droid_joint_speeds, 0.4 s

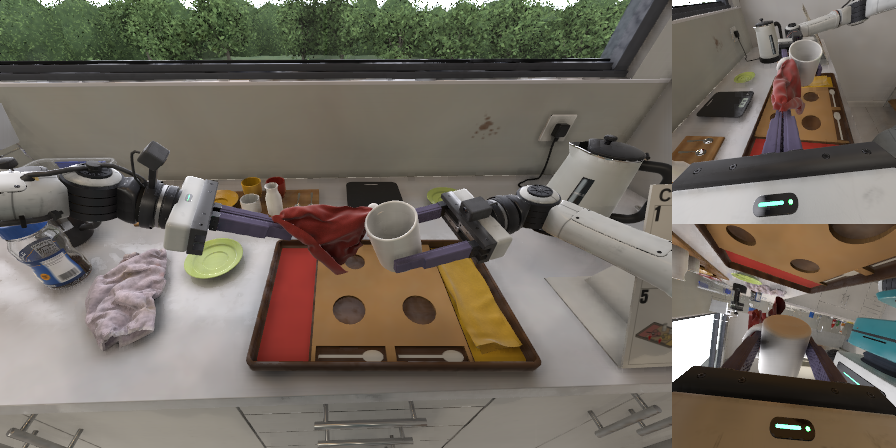R joints 64 53 -70 81 158 -73 83, 470 -114 162, -16 98 -15, -98 -17 -9, 76. L joints 115 50 -129 101 -1 35 88, 505 64 170, 16 -89 -42, -99 -17 -1, 2. Torso joints 334. Base. Head -3 39. Camera 156 -5 464, 78 -4 -63, -5 -100 0

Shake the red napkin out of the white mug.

[-0.01, 0.00, 0.00, -0.01, 0.00, 0.00, -0.01, 0.49, 0.24, 0.03, 0.08, 0.01, -0.20, 0.12, 0.42, 0.99, 0.003, 0.000, 0.000, 0.000, 0.00, 0.00]
